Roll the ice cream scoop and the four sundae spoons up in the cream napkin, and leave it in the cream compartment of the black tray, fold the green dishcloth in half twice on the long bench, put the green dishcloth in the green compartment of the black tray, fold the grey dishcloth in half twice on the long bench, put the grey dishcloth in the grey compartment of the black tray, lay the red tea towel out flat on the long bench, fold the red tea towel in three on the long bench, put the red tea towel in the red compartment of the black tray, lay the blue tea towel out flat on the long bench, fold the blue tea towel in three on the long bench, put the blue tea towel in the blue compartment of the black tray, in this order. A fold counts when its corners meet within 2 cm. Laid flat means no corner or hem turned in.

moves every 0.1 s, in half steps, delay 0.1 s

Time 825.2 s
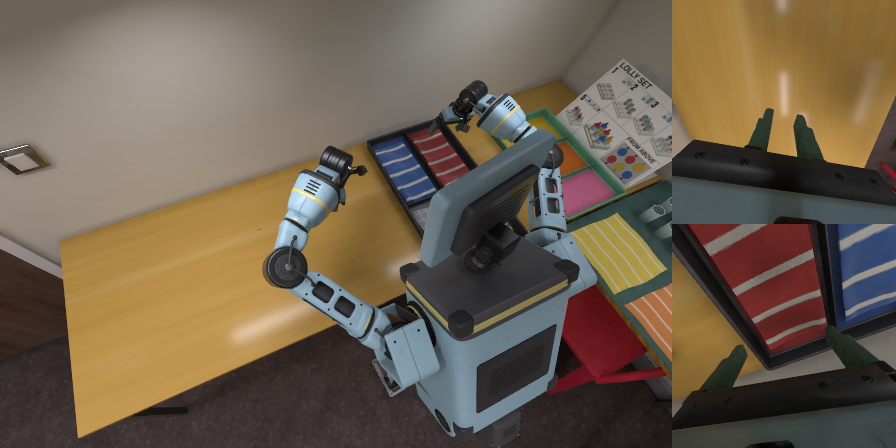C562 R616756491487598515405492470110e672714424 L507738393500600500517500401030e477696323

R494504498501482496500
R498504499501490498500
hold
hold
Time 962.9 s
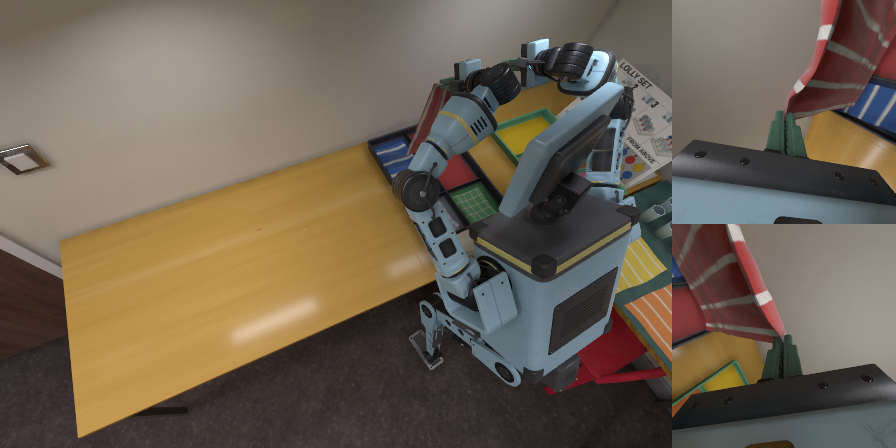C562 R633670478468562572474421556002e713680451 L583670456468561572525579444002e555676368

B496513499
B495515500
B495517500
B494518499
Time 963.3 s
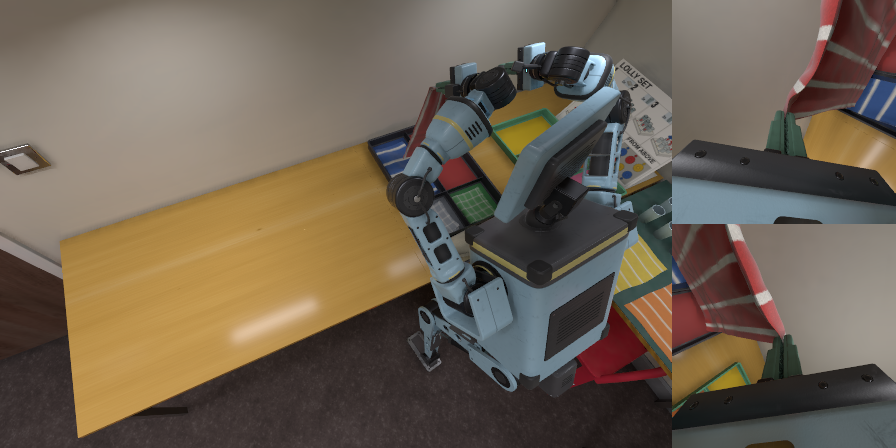C562 R630670474468562572474421556002e709681447 L579670452468561572524579444002e551676364

B494519499
B493521499
B493523499
B493525499
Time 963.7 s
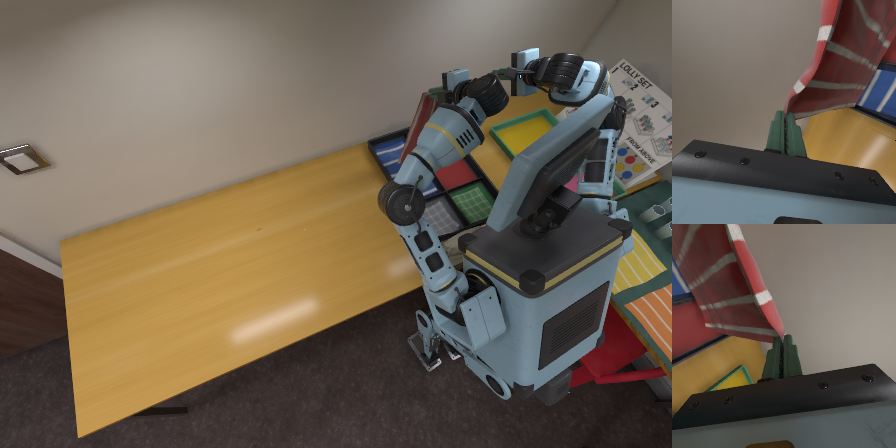C562 R624670468468562572475421556002e703681440 L574670446468561572524579444002e545676358

B492526499
R500500500 B491527499
B491528499
B491529499
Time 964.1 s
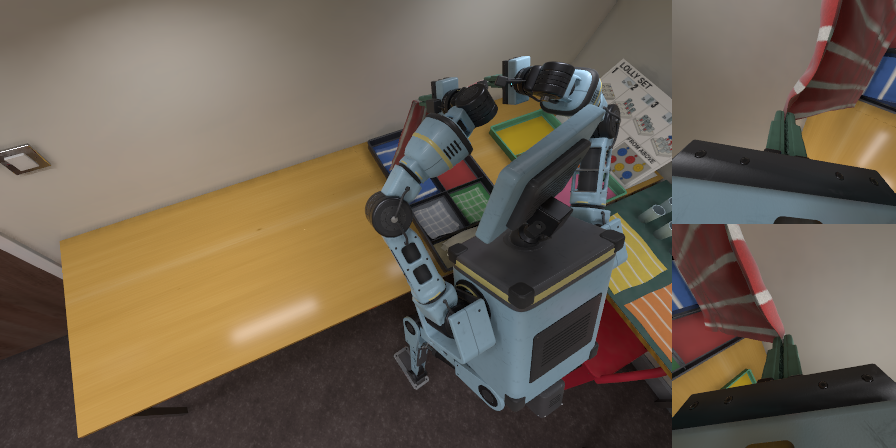C562 R616670460468562572475421556002e695681432 L565670437468561572524579444002e537676350

B490531499
B490532498
B490533498
B489534499
